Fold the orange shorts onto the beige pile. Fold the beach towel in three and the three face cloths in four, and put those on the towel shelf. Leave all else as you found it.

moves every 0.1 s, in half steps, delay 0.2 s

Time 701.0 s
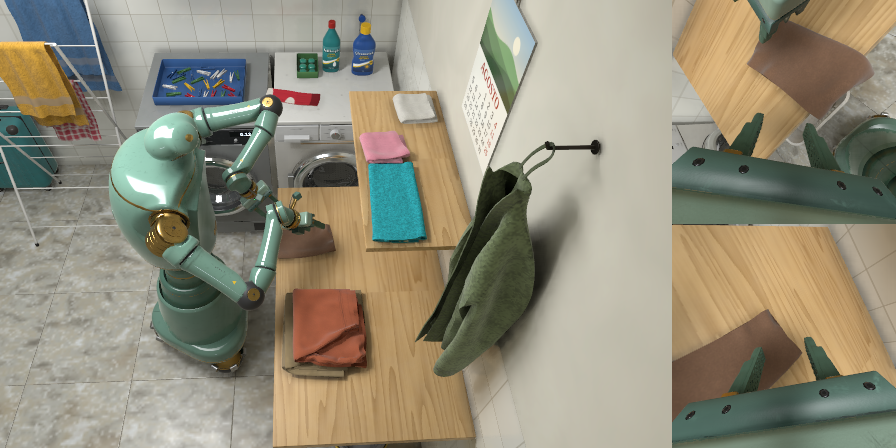C552 R493875535560574531580445477056e441852451 L450875555557582494426548453056e449799615

R498498501
hold
hold
L500500500
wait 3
B495498500
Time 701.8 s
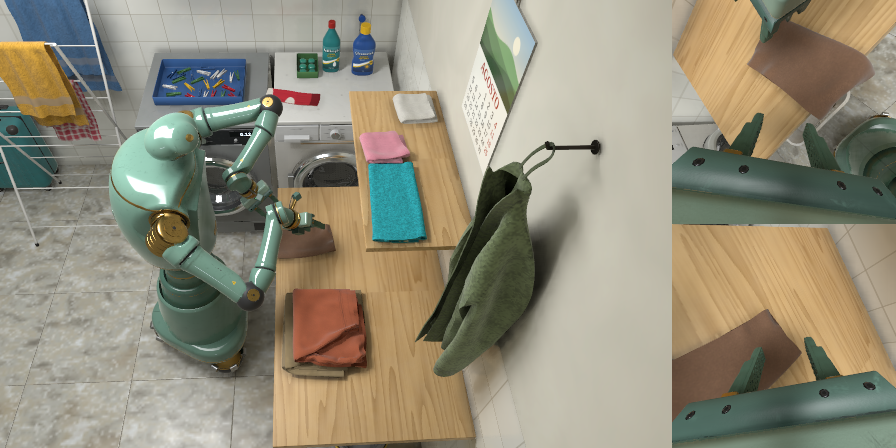C552 R493875535560574531580445477056e441852451 L451875555557582494426548453056e449799615

B484493500
B471487500
B460482500
B455480500
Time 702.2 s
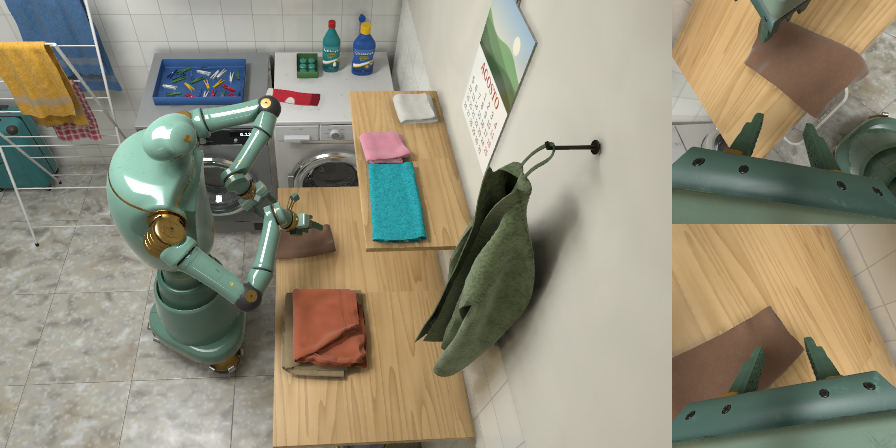C552 R489876534559574530580445477056e438852450 L447875553557582494426548453056e446799614

B454479500
B457481500
B465485500
B477490500
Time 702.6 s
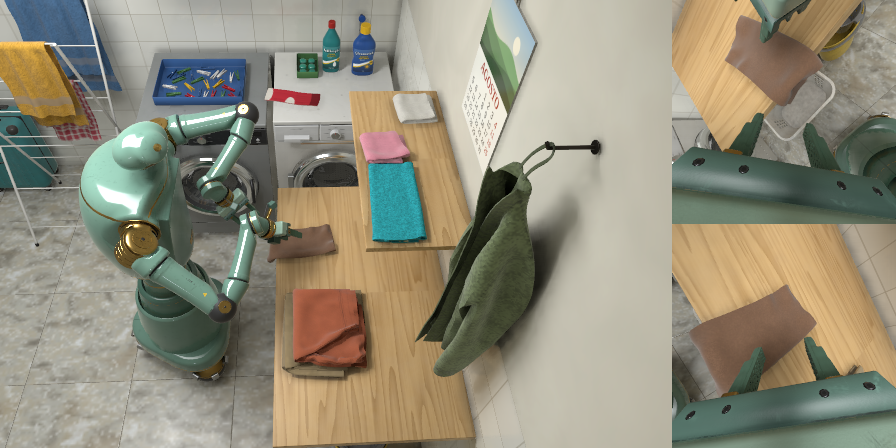C552 R470875524560574531580445477056e421852441 L428875544557582494426548453056e429799605

hold
hold
hold
hold
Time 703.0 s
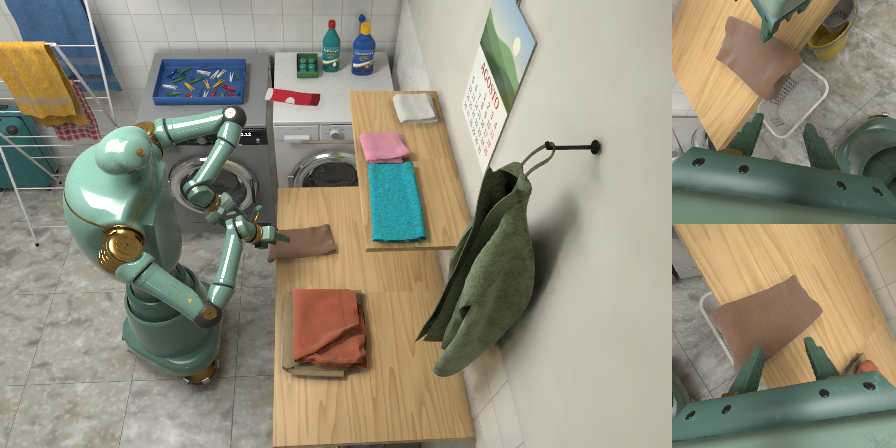C552 R462875520560574531580445477056e410852436 L420875540557582495426548453056e418799600

hold
hold
hold
hold
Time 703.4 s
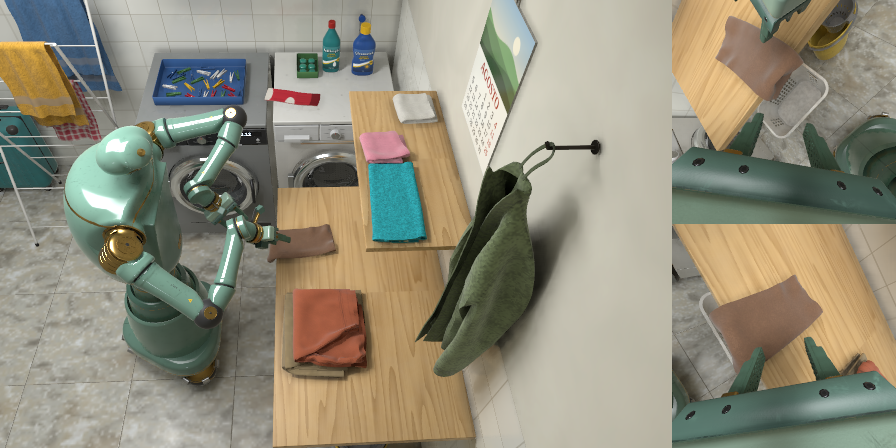C552 R462875520560574531580445477056e410852436 L420875540557582494426548453056e418799600

hold
R476506495498496490505 L509520507504510498505
R455514490496492480510 L519540516509518496509
R443518489494492474500 L524550521511522495500
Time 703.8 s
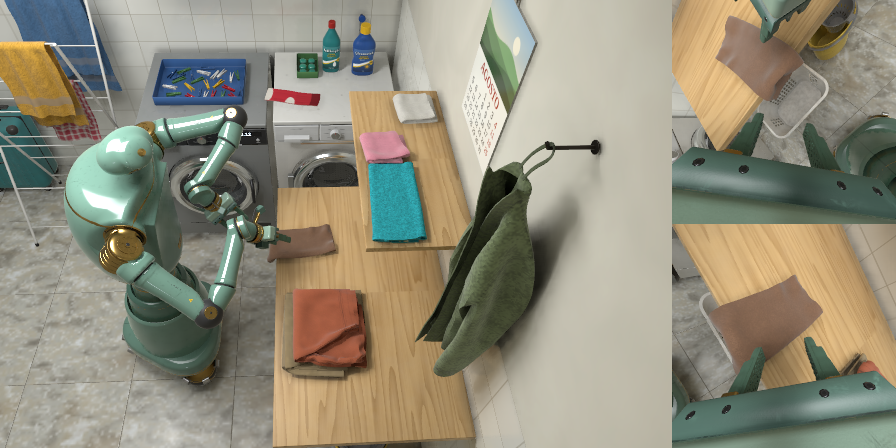C552 R462875520560574531580444477056e410852436 L420875540557582494426548453058e418799600

R443514489494492474504 L522548517511524495505
R443516487495490476500 L523550519511524495500
R445520488495490476504 L522548517510522494503
R456528492494492474500 L519544509508520484500
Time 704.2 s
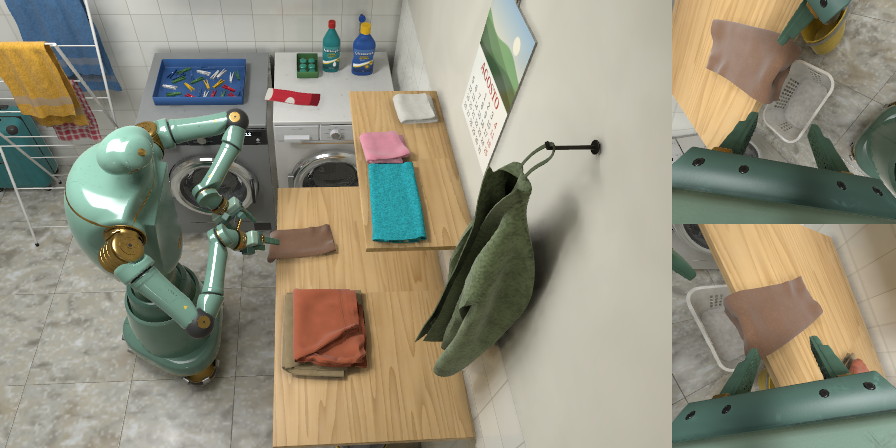C552 R450879517571562533568429486070e401858428 L426887545558581491421554472070e418810608

R468536496494492474503 L514538503507516475504
R473542498492492475500 L513536499506514472500e497562493
R472542501492492475503 L512534497505514470503e490574502
R471540503494490474500 L512534497507514469500e485580506
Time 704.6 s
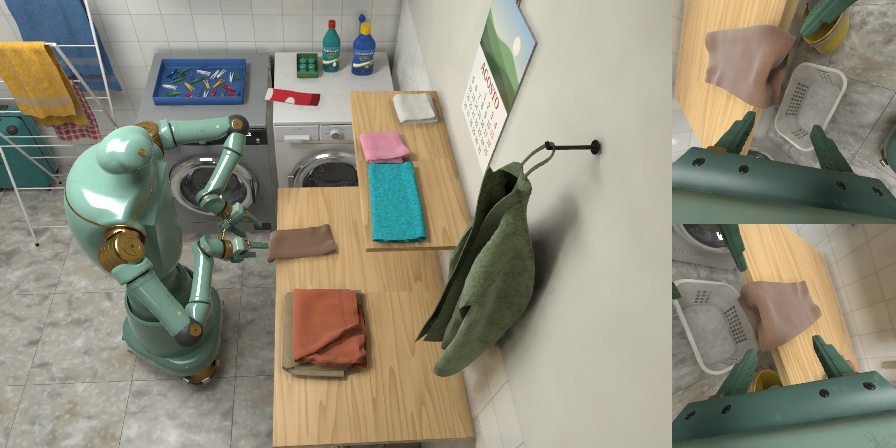C552 R442886515580550535555417493077e393863424 L431896546568572488427567486077e417820608

R473536502494490474500 L509532496507514469500e481574506
R481534501493492477500 L507522495505510470500e476574505
R489530505494496481500 L501510497505504470500e473570507
R493528505495496483500 L499504498504502468500e476562499
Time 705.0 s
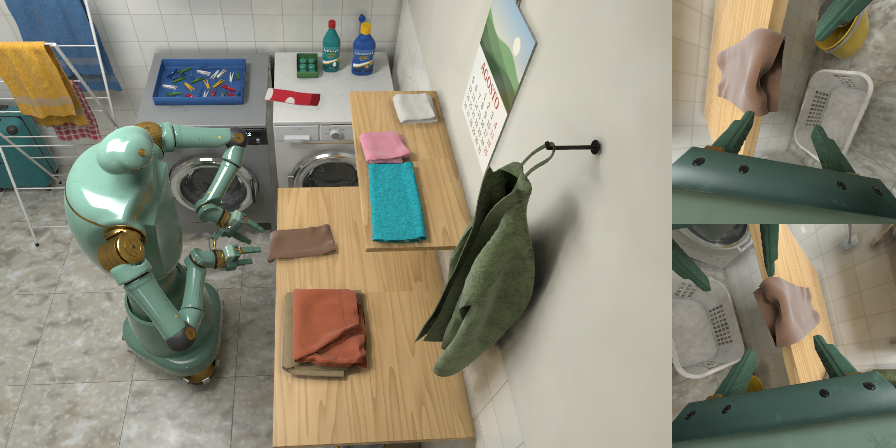C552 R438893516585538538541409500080e389866423 L433903546580558484441580495080e415833609

R495526504495496483503 L497502497502502469503e475556497
R496528500495496483500 L496502495502502469500
R496528500497498482500 L496502495504502468500
R494528502497498482500 L496504495504504468500e477544490
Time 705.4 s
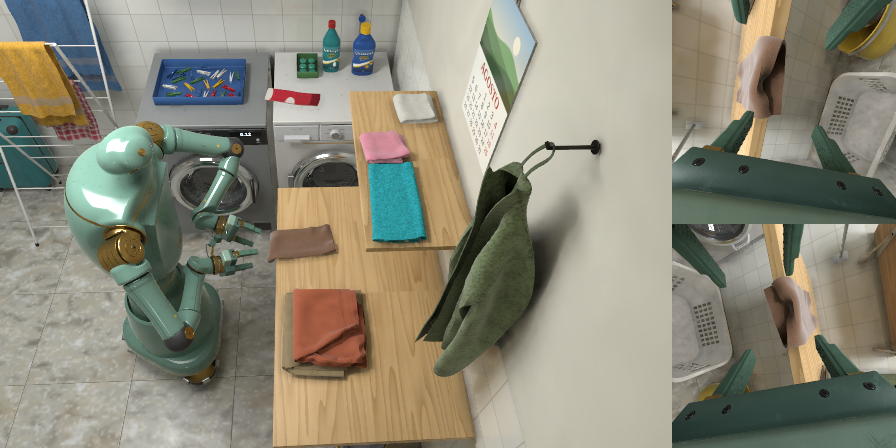C552 R437899517588528539528404504083e386868424 L434904545590539484460592499083e409846609

R495526504496496484500 L495502493503504471500
R497516503496498491500 L497502497501502482500e482528499
R498504501498500496504 L497500499
L498500501500500500504
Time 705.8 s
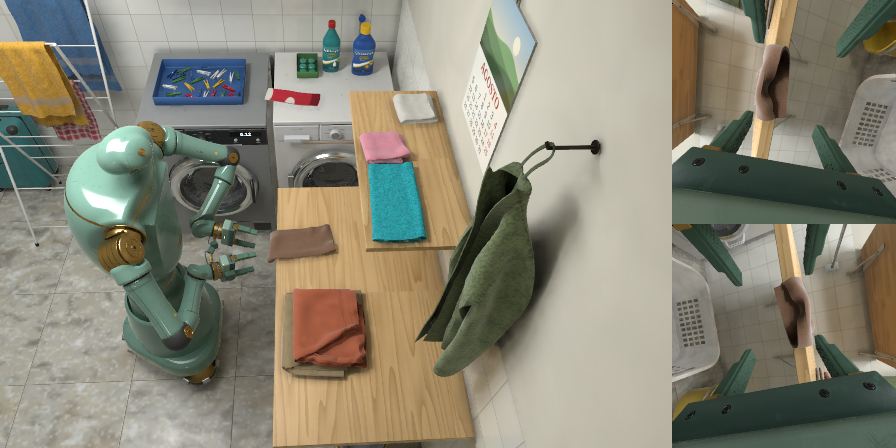C552 R436905517590518540516402508083e385871426 L433904544597520483481598502083e405855607

R500500500500500500497
R500500500 L500500500500500500497
hold
hold
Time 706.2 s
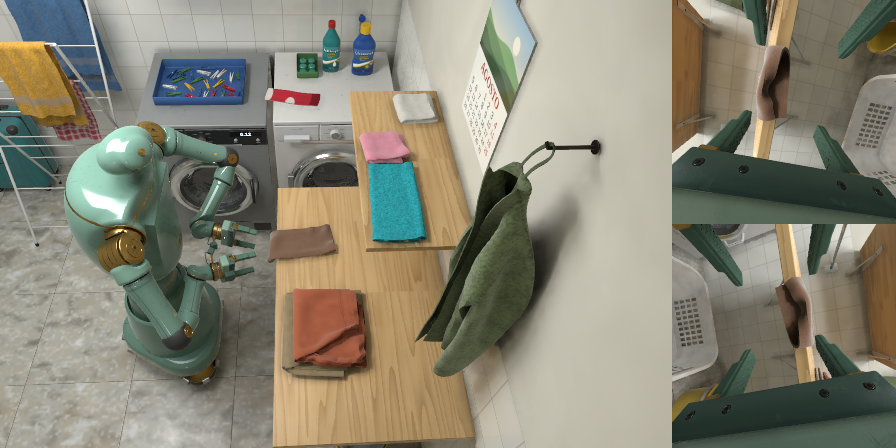C552 R436905517590517540515401508084e384871426 L433904544597519483481598502086e403857607

hold
R521492504e519490503 L521494498500498500504
R544486506500500500504 L542488498500496500508
R556484509 L553486498500496500500
R551484509 L551486498500496500500
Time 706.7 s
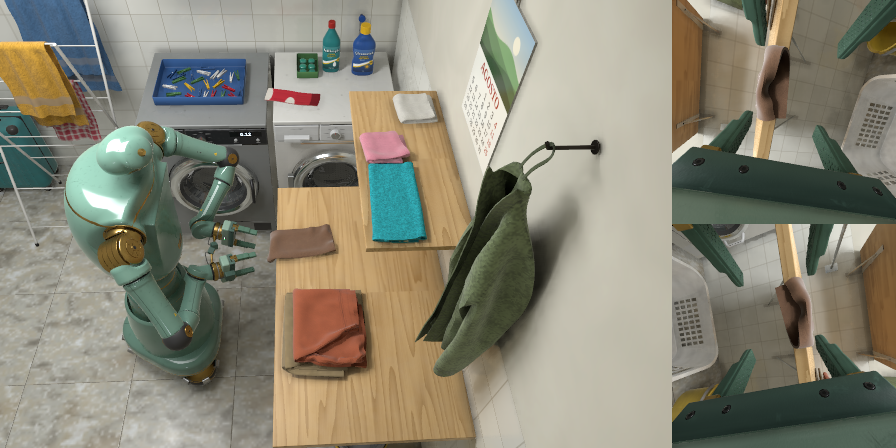C552 R439904518590517540515401508084e387870427 L436904544597518484482598502092e405855607

R546488507 L543490500
R539494506 L538494502e517476493
R535494507 L534498503e516476491
R534494508500500500496 L531498502
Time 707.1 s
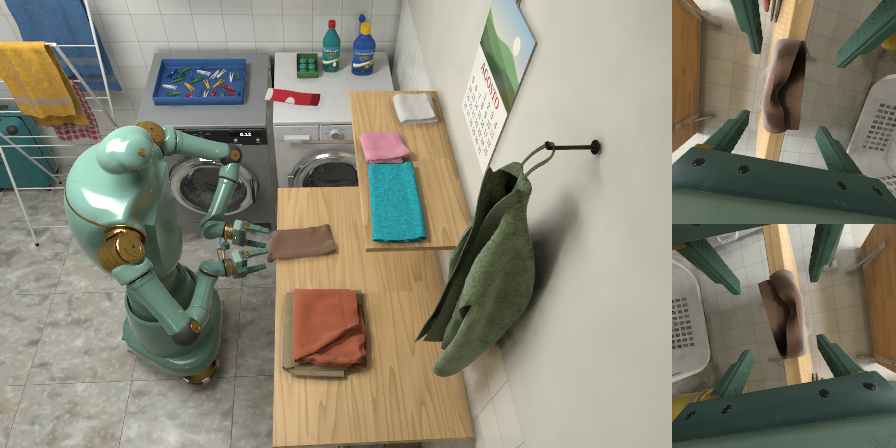C552 R450901519590517540515401508088e392868429 L446902544597519486482598502092e409850606

R533494506 L531498502e504490500
R528496504501500502492 L529498503501500502492e499498507
R516494502 L519494503
R503492501500500500495 L503490501500500500493
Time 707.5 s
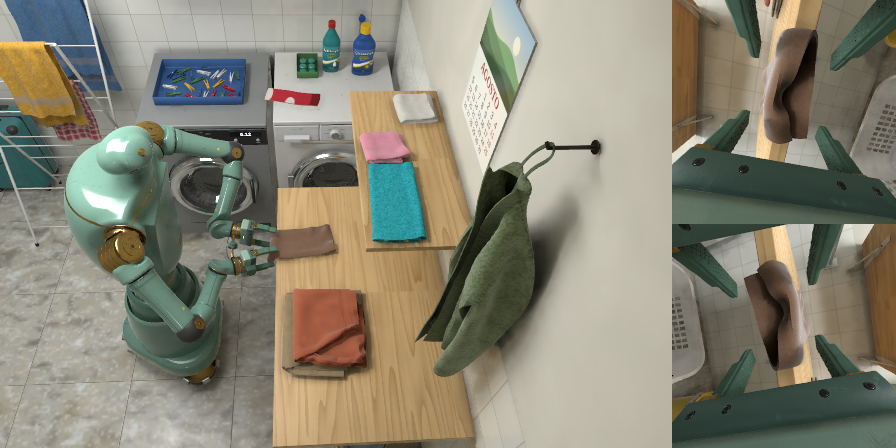C552 R456901521590517540515401508084e395866431 L453901544597518486482598502092e410847605

R488490498 L487490499
R481492495500500500491 L477492497500500500488
R479492496e498496490 L471490497
R479490496500500500495 L471486497500500500494
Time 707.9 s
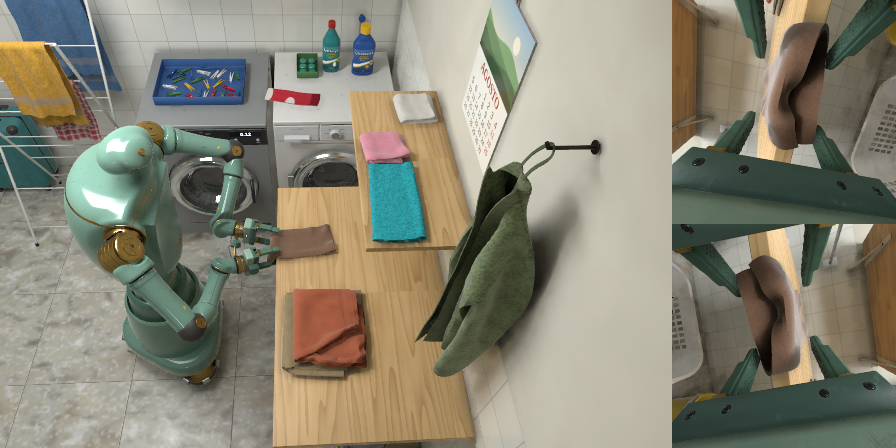C552 R457899521590517540516402507062e395866430 L453900544597519486481598502066e409848607

R483488496 L478486498
R486490497500500500495 L486488497499500498494
R491490499 L490490497
R491492499500500500496 L491488499500500500494
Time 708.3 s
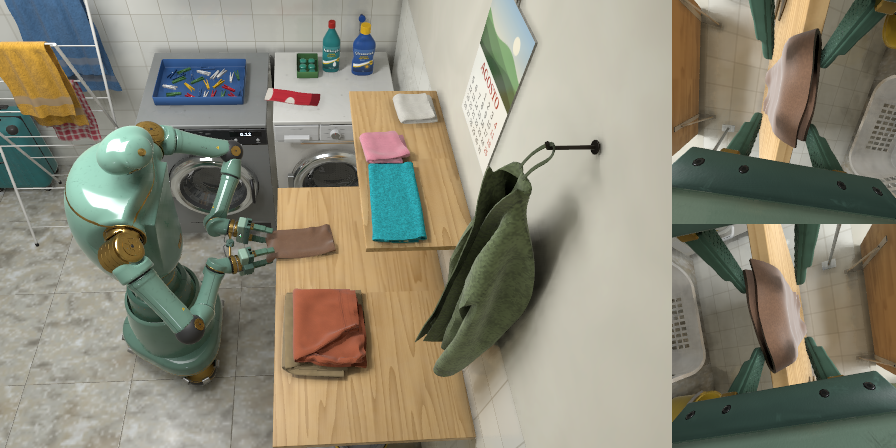C552 R453897520590518540516402507052e394865429 L448897544597519486481598502053e408849608

R493492499 L494488500
R496490500499500498495 L496490500500500500496
R497488499 L496490500
R496488502500500500500 L494490500
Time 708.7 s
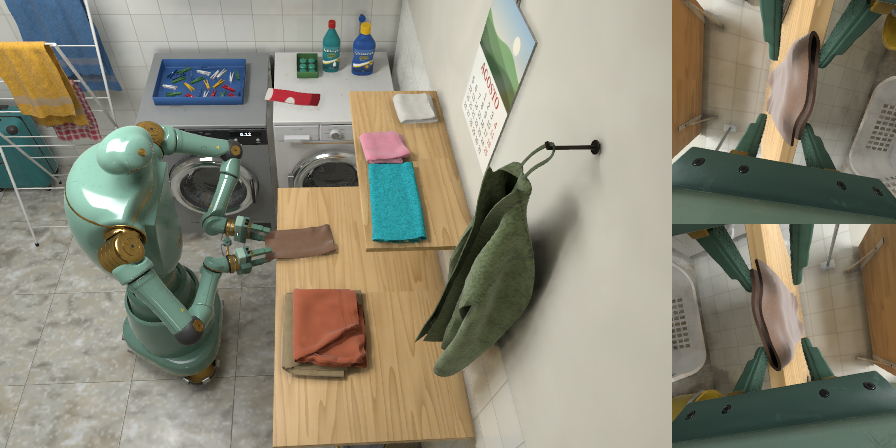C552 R452896520590518540516402507048e394865428 L447895543597519486481598502047e408849609

L496492500
R498496501
hold
hold
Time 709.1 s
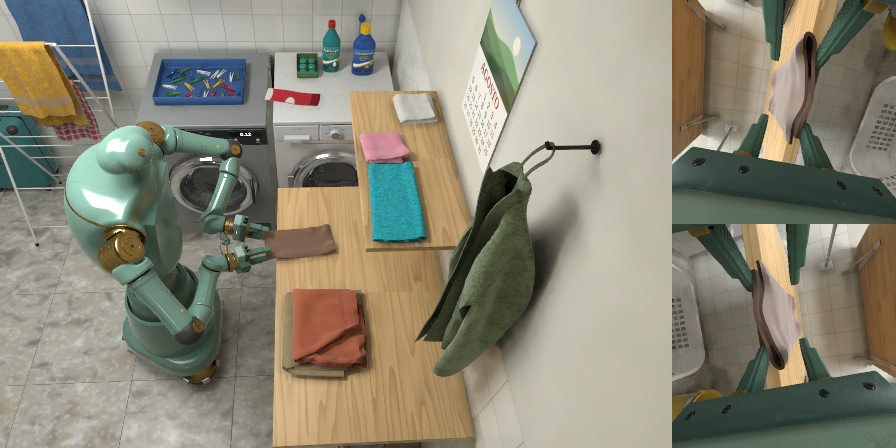C552 R451894520590518540516402508043e394865428 L446894543597519486481598502043e408849610

R500504500500500500487 L500504500500500500487
R499510498500500500477 L502510499500500500477e503500492
R499512498 L502512499e503500492
R499510498500500500490 L500508500502500499491e500502496
R498508501500500500490 L501506502e499504498
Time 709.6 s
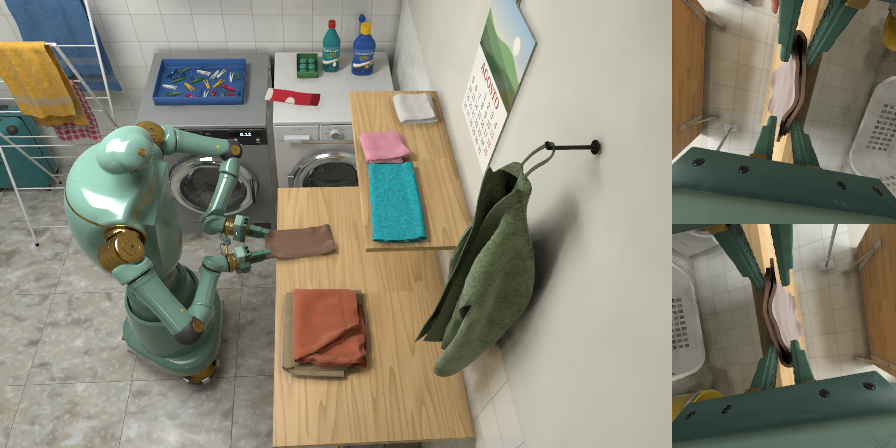C552 R451895520590518540516402508020e394865428 L446895543597519486481598502020e408849609

R498506501500500500495 L501506502500500500494e499502498
R498506501500500500495 L498506501500500500494e499502498
R497504499 L496504500
hold
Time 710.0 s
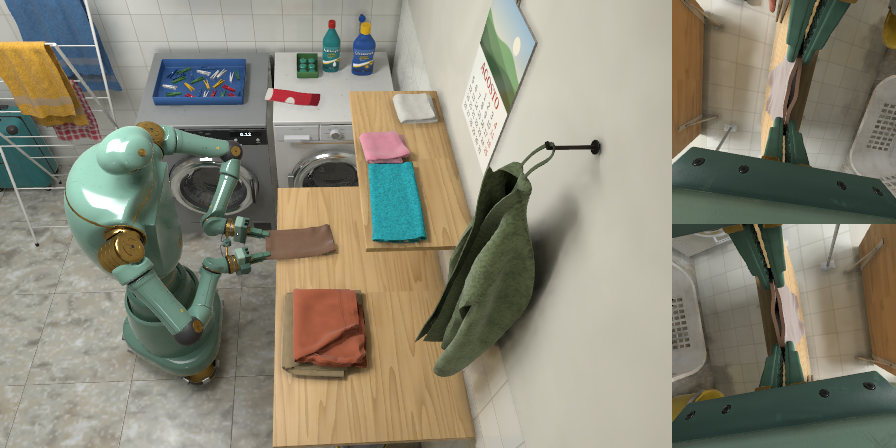C552 R451897520590518540516402508005e393866428 L447896543597519486481598502005e408850608

hold
R500500500500500500490 L500500500498500501490
hold
R498500501 L500500500500500500500
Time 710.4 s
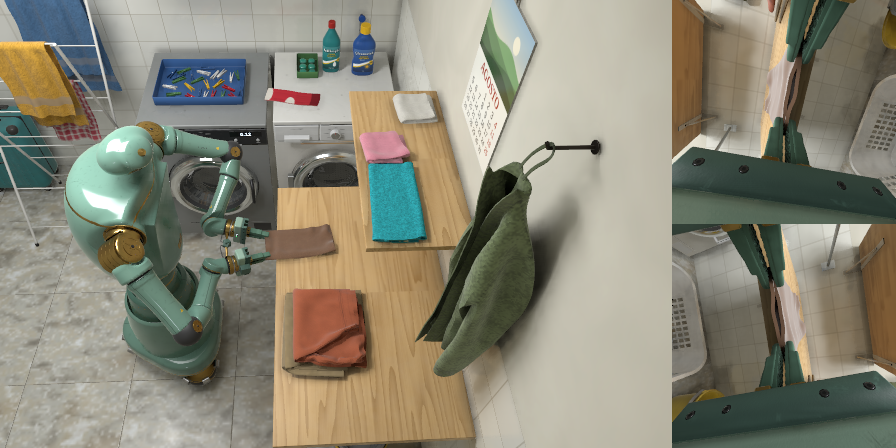C552 R451897519590518540516402508005e393866428 L446897543597519486481598502005e408850608

hold
hold
L498498501
R503492501 L501492502
R507478501500502500500 L506480504500502500500
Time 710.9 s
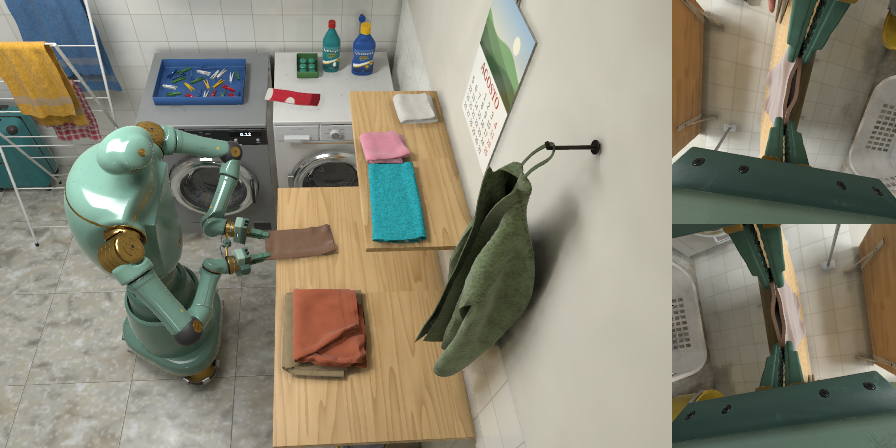C552 R451897520590517540516402507004e393866428 L446897543597519486481598502004e408850608

R510468504500504500500 L510470503
R512464504500504500500 L510466503500504500500
R517454504e519486503 L516454502e515460511
R526438505499502498500e525478503 L527438502e518446512
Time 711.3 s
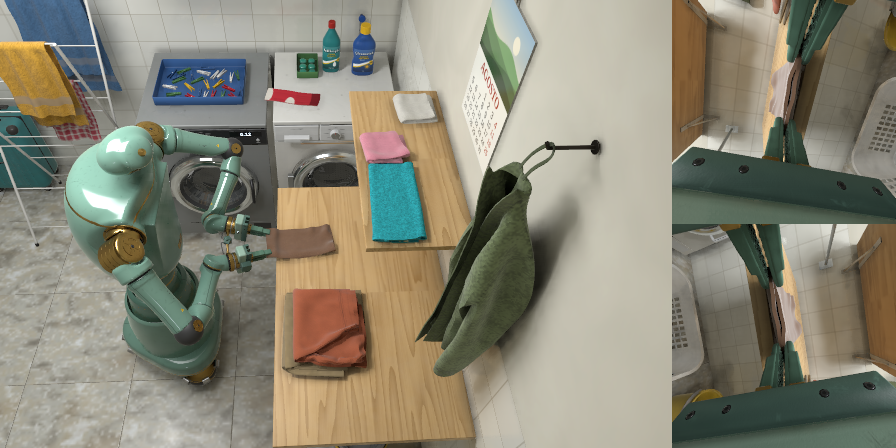C552 R452893520591518539516402507004e394866428 L448893544597519485481598502004e408848610

R532428504499504498500e528476504 L536428503501502497500e519438514
R534422503501504497500e528474506 L536422504e516436517
R532424504501502497500 L534424503501502497500e512438519
R532424504500502496500 L534426503501502497500e509438516
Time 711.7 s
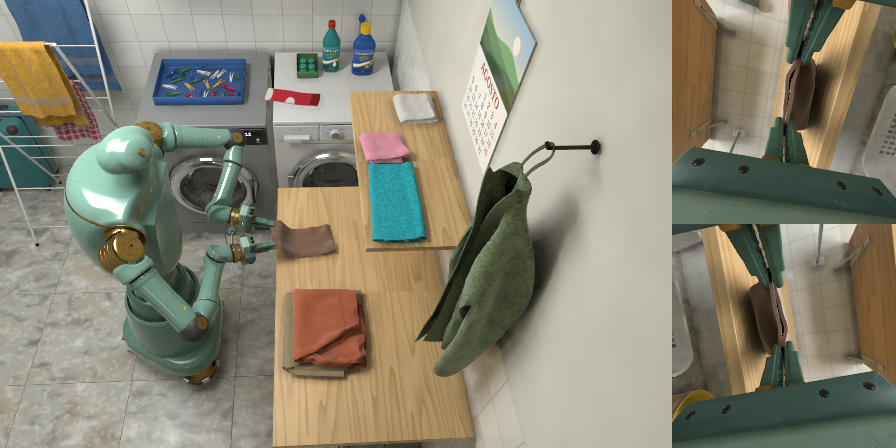C552 R458880521592517537515401507004e399862429 L454880545597518483483598503004e412837613

R531428502 L531430502500504496500e506440515
R531426502500502496500 L532426504e504438516
R529426503500502496500 L532426504499502498500e501438513
R529426503500504496500 L533426502501502497500e498438512
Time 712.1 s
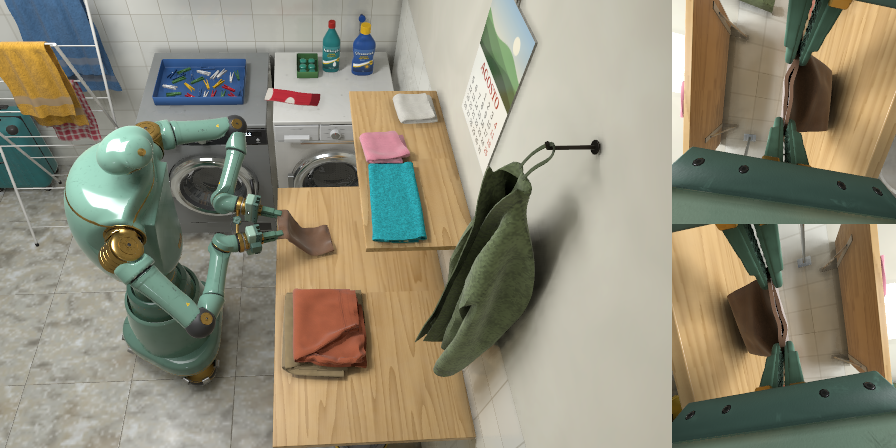C552 R466862522592514535513401507004e406854430 L462862545597515481485599503004e414821617

R526428500 L528426499500502496500e496442512
R518426497501502497500 L520424501e495442513
R514422497501502497500 L513420501499502498500e490440513
R513420499 L513418501499504498500e485440517
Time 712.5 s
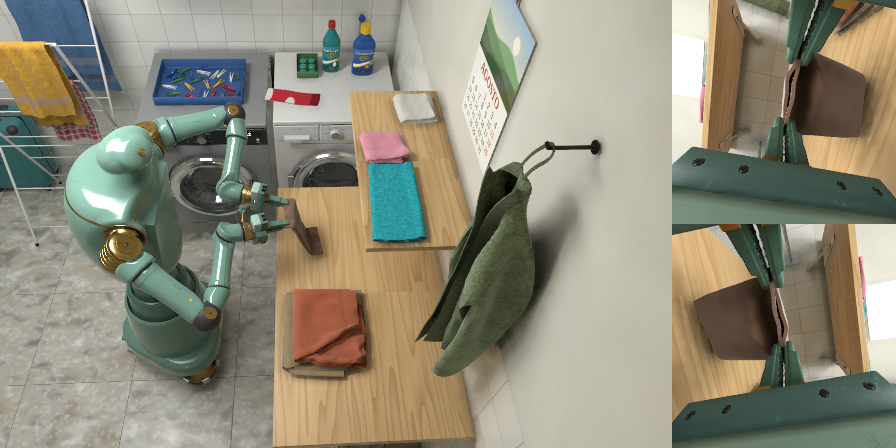C552 R471849522593512534511401506004e410850432 L468849546597514480487599504004e414811619

R515420500499504498500 L513420501501504497500e484442513
R515422500 L515420500e484446509
R510420498501502497500 L510420498e484448509
R499420498501502497500e512480504 L501424497501502497500e482452508
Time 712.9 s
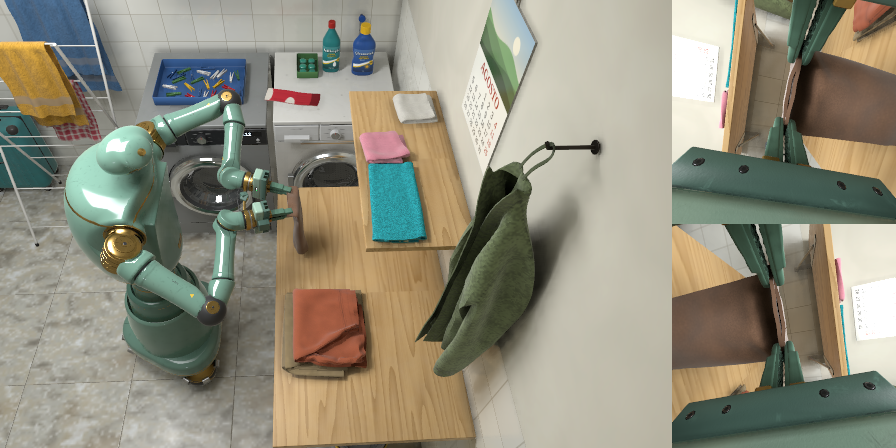C552 R475832522594511532510401506004e414842434 L471832546597512478488599504004e411799621

R493418499e519464514 L495422498e481452506
R490418497499502498500 L490420497e479454507
R492420497 L492422497499500498500e478454505
R494420496501500497500 L493420494
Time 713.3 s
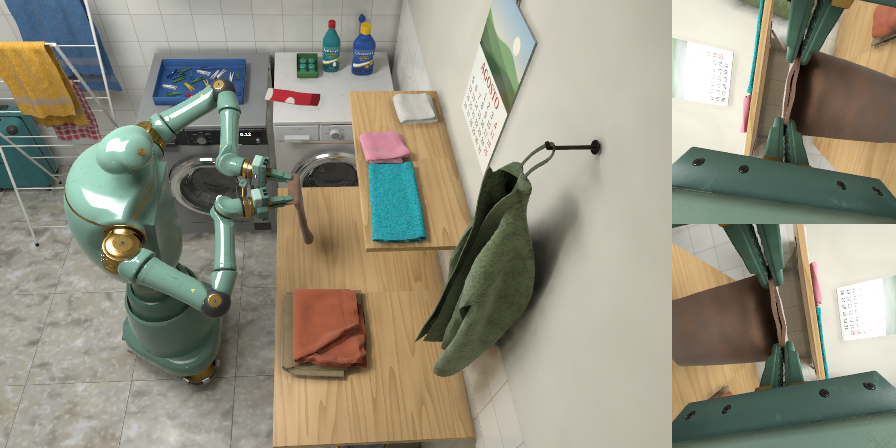C552 R474813521595510531509401506004e420832437 L471813545597512477489599504004e406786623

R494436496 L494436496
R495466498 L497468497
L500490500
hold
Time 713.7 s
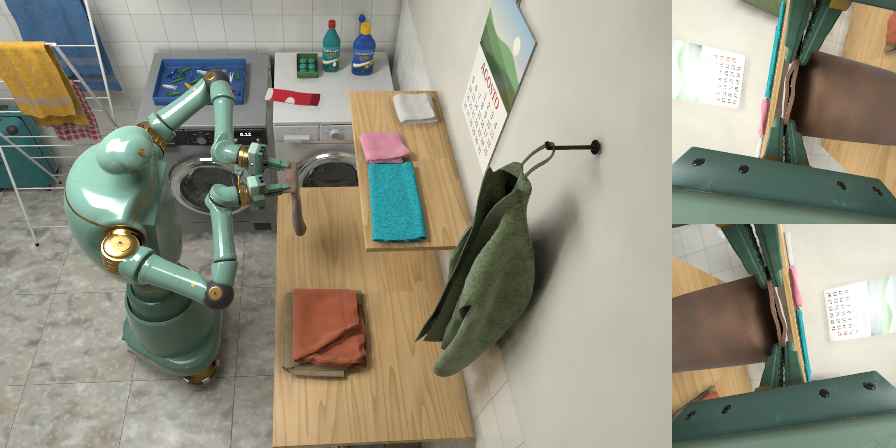C552 R473801521595509531508400505004e422826438 L470801545597511477490599504004e403779623

hold
hold
hold
hold
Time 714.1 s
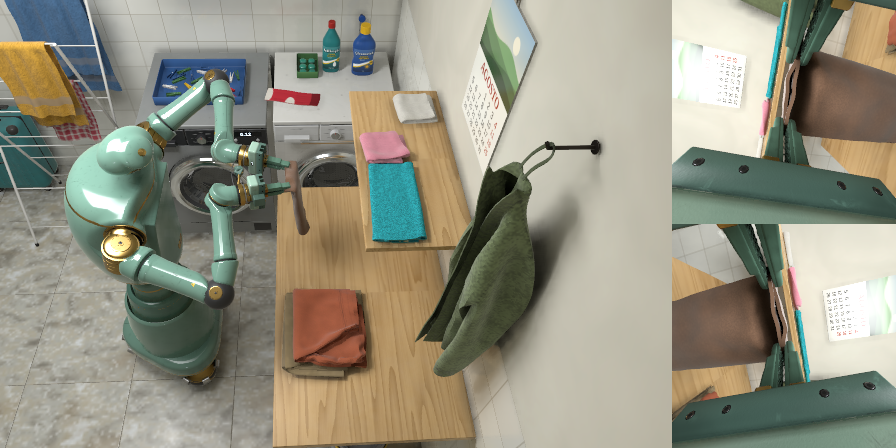C552 R473801521595509531508400505004e422826439 L470801545597511477490599504004e402779623

hold
hold
hold
hold
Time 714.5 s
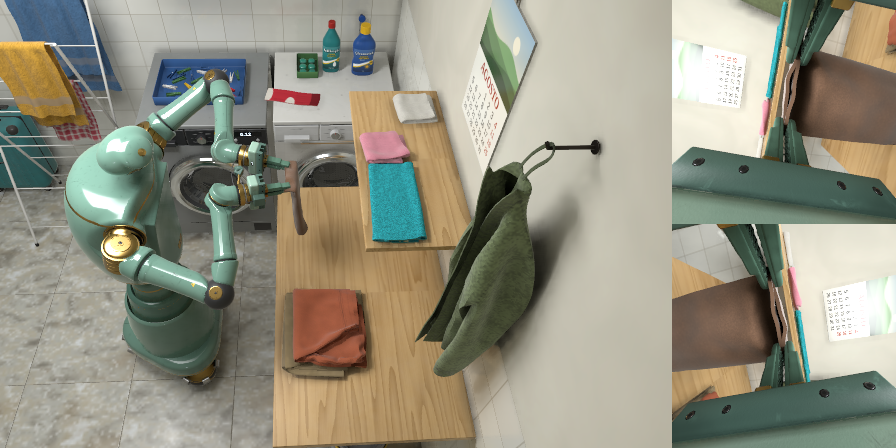C552 R473801521595509531508400505004e422826439 L470801545597511477490599504004e402779623

hold
hold
hold
hold
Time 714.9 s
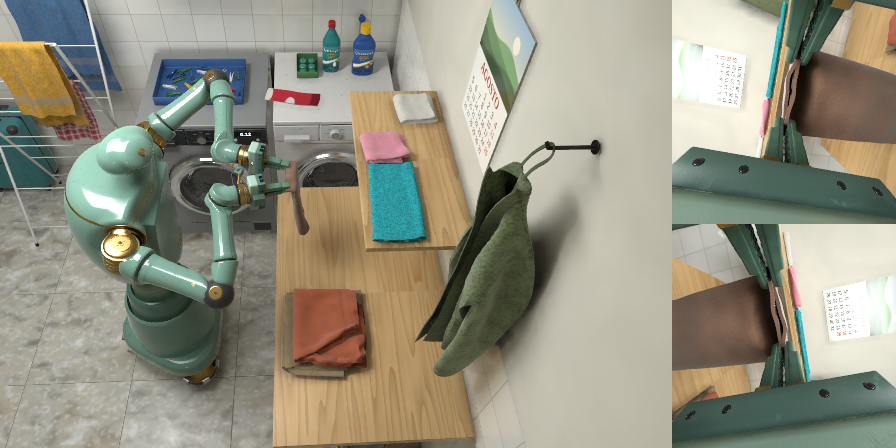C552 R473801521595509531508400505004e422826439 L470801545597511477490599504004e402779623

hold
hold
hold
hold
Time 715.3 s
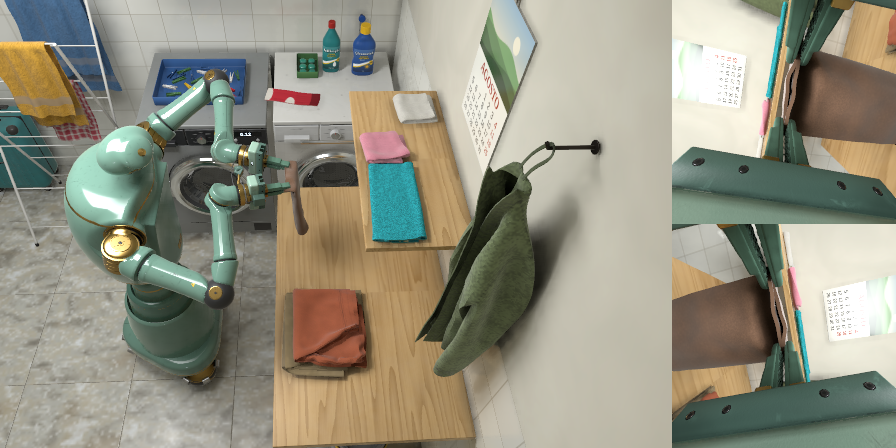C552 R473801521595509531508400505004e422826439 L470801545597511477490599504004e402779623

hold
hold
hold
hold
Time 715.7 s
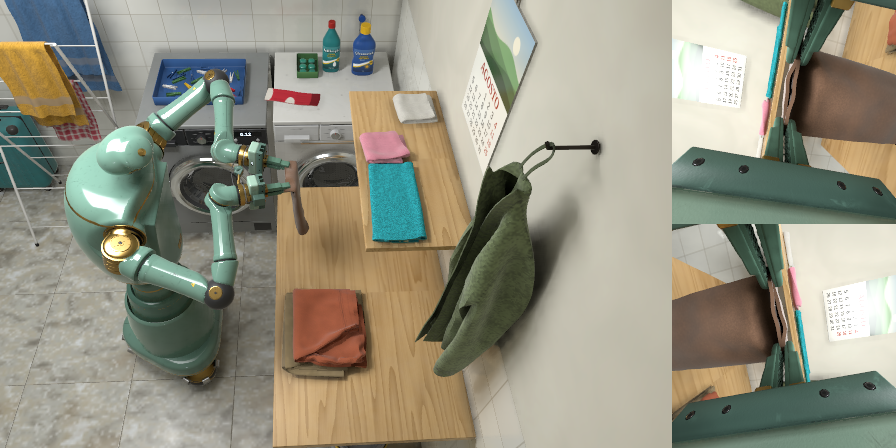C552 R473801521595509531508400505004e422826439 L470801545597511477490599504004e402779623

hold
hold
hold
hold
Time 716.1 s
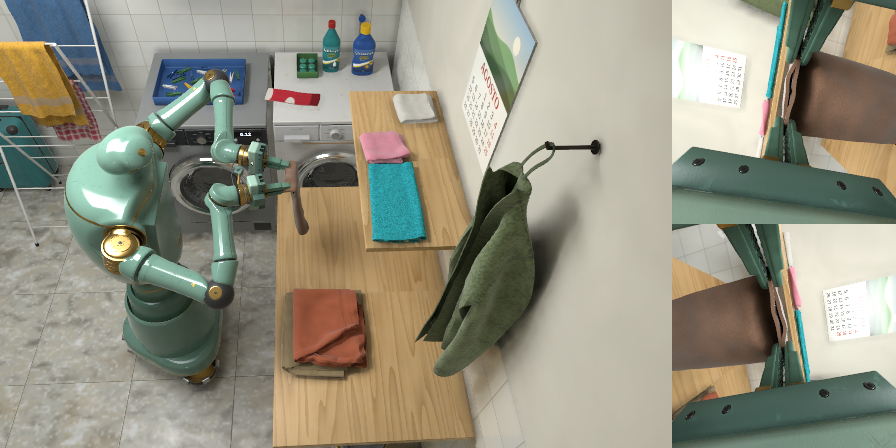C552 R473801521595509531508400505004e422826439 L470801545597511477490599504004e402779623

hold
R499492498e497500503 L500492500e503506503
R499482498499500498500e495496504 L500482500501500497500e505512507
R497474499e492486506 L498472501e503508507
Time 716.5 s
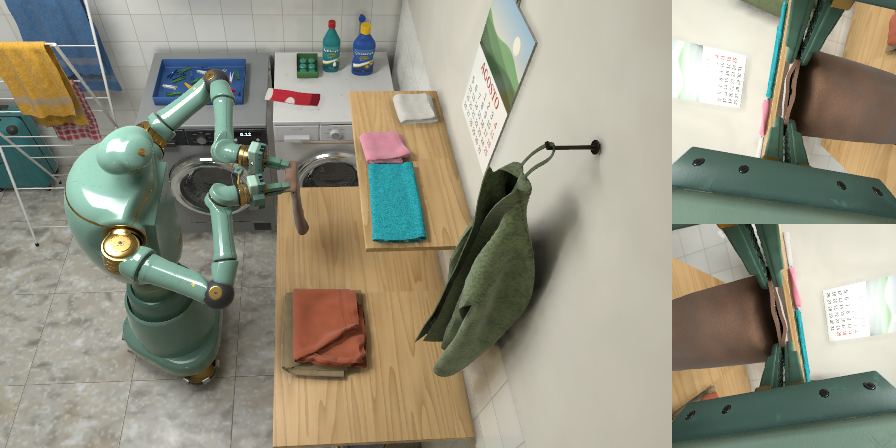C552 R473801521595509531508400505004e422826439 L470801545597511477490599504004e402779623

R497466499e490478506 L496464500e500498506
R497456499e488470507 L497456499e498490505
R497450499e488464507 L497452499e497486503
R497444499e490458508 L498444501e495480504
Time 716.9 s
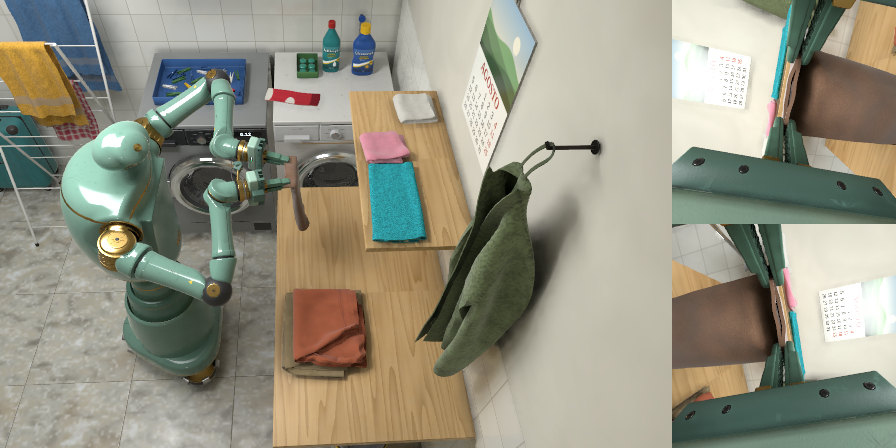C552 R473794520595509531508400506004e420823440 L470794545597510477491599504004e403780624

R498450501e490462506 L498450501e494478502
R498458501e489462505 L497458499e496478502
R497458499e490462502 L499458498e496476500
R499458498e490464502 L499456498e496474500
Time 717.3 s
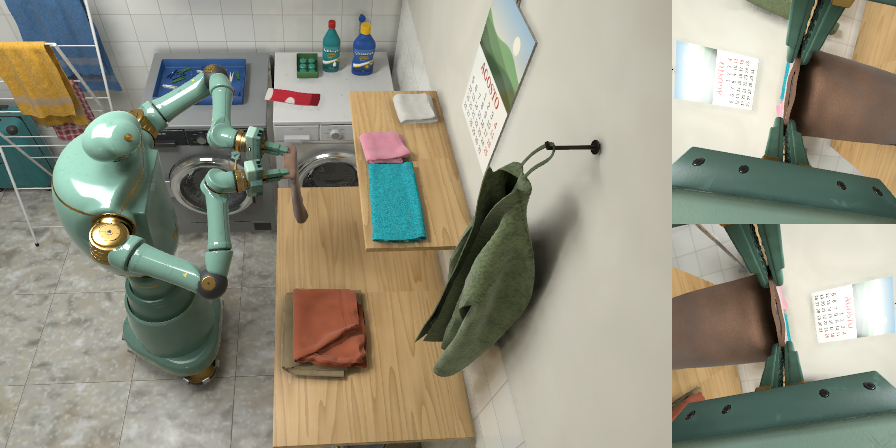C552 R473784521595509531508400506004e418815441 L470784545597510477490599504004e402775625

R500458500e491462504 L498458501e494474500
R498458501e490462502 L498458501e494474502
R498458501e490462502 L498458501e496472500
R499454498e490458502 L500454500e496470500
